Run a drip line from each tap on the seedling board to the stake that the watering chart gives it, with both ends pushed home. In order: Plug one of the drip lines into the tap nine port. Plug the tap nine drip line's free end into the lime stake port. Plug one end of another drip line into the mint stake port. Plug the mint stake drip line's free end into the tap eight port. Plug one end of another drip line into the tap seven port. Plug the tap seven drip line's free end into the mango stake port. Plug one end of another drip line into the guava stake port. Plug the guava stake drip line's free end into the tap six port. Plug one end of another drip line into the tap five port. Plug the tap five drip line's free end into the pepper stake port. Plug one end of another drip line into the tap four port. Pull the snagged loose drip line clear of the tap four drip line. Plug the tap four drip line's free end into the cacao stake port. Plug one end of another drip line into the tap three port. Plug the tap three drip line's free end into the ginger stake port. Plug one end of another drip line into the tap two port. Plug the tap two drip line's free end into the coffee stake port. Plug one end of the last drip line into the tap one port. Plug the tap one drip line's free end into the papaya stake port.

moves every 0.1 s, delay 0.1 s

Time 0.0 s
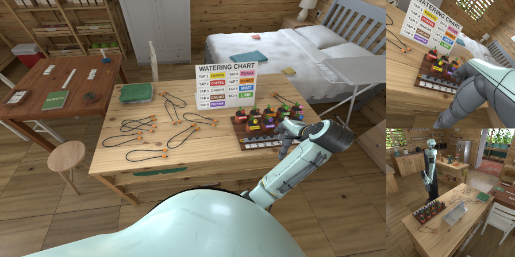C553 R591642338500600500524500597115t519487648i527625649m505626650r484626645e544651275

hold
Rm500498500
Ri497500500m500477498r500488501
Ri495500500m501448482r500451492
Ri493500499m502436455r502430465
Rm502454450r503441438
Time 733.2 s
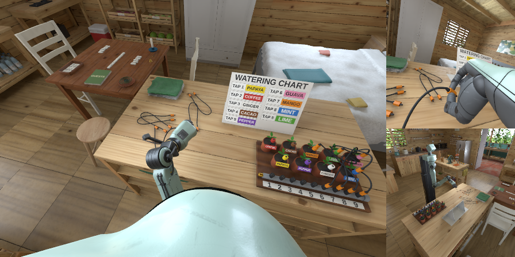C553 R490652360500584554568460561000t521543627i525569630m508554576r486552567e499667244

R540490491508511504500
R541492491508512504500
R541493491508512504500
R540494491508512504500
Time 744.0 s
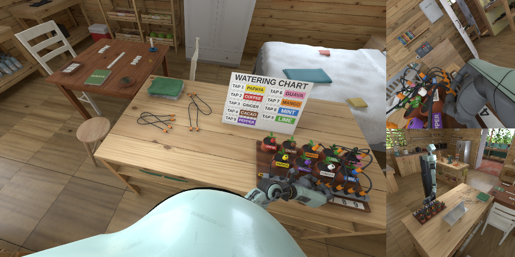C553 R634671304574530560563502422001t523541629i525569630m508554576r486552567e502667244

R500501500
R500501500
R500502500
R500502500
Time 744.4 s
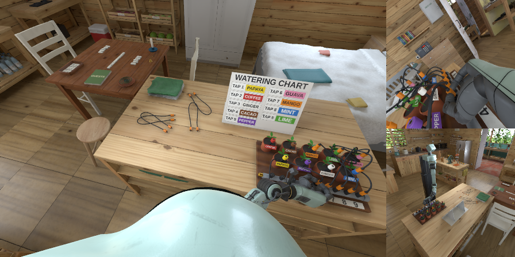C553 R634671304574530561563502422001t523541629i524569630m508554576r486552567e502667244

R500503500
R500503500i501493496
R500503500t502509496i502491495
R500503501t501511495i502490494
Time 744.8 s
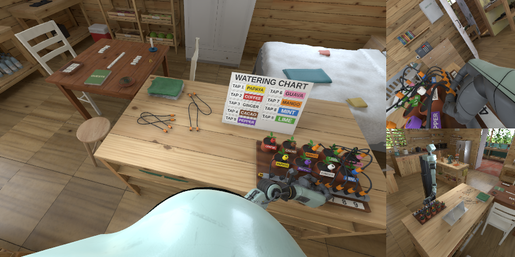C553 R634672304574530561563502422001t523541629i524569630m508554576r486552567e502667244

R500503501t501512494i502488493
R500504501t501514494i502487493
R500500500t502515493i503486492
R500499501
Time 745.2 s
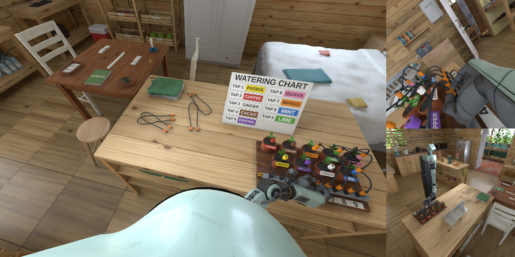C553 R635672304574530561563502422000t523542628i524569630m508554576r486552567e502667244

hold
Ri502485491
hold
hold
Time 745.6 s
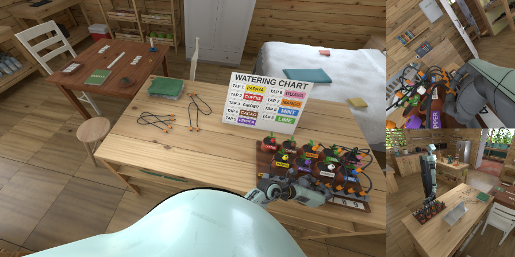C553 R634672304574531560563502422000t523542628i526569630m508554576r486552567e502667244

R501500500t502517491i502483489
R501502500t503519490i502481488
R500506500t503517491i503482489
R499509500t502514493i503485491
